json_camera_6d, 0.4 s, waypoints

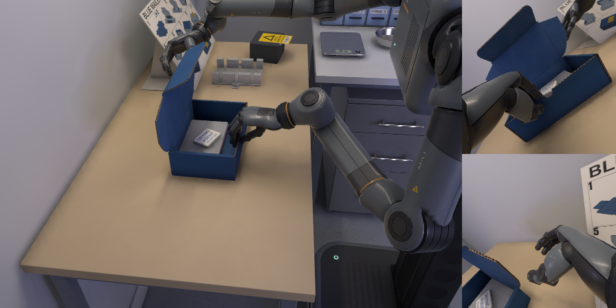R -156 -262 1215, -1 93 -36, -100 1 4, 47, tips 17 15 124, 26 78 124, 6 79 124, -15 79 121. L 27 -41 1057, -41 64 65, 89 45 11, 0, tips 16 -43 121, 24 -56 125, 6 -55 125, -13 -55 121. Base. Camera 699, -3 -78 -63
{"right": {"position": [-0.156, -0.262, 1.215], "rotation": [-0.036, -0.358, -0.933, -0.999, 0.006, 0.036], "gripper": 0.047, "thumb": [0.017, 0.015, 0.124], "index": [0.026, 0.078, 0.124], "middle": [0.006, 0.079, 0.124], "ring": [-0.015, 0.079, 0.121]}, "left": {"position": [0.027, -0.041, 1.057], "rotation": [0.223, -0.618, 0.754, 0.887, 0.450, 0.107], "gripper": 0.000, "thumb": [0.016, -0.043, 0.121], "index": [0.024, -0.056, 0.125], "middle": [0.006, -0.055, 0.125], "ring": [-0.013, -0.055, 0.121]}, "base": [0.000, 0.000, 0.000]}

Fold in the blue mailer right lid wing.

{"right": {"position": [-0.152, -0.222, 1.196], "rotation": [-0.008, -0.357, -0.934, -1.000, -0.010, 0.012], "gripper": 0.047, "thumb": [0.016, 0.015, 0.123], "index": [0.026, 0.079, 0.124], "middle": [0.006, 0.079, 0.124], "ring": [-0.016, 0.079, 0.121]}, "left": {"position": [0.026, -0.033, 1.063], "rotation": [0.220, -0.617, 0.756, 0.891, 0.442, 0.101], "gripper": 0.000, "thumb": [0.021, -0.068, 0.109], "index": [0.023, -0.036, 0.116], "middle": [0.006, -0.045, 0.119], "ring": [-0.013, -0.049, 0.119]}, "base": [0.000, 0.000, 0.000]}
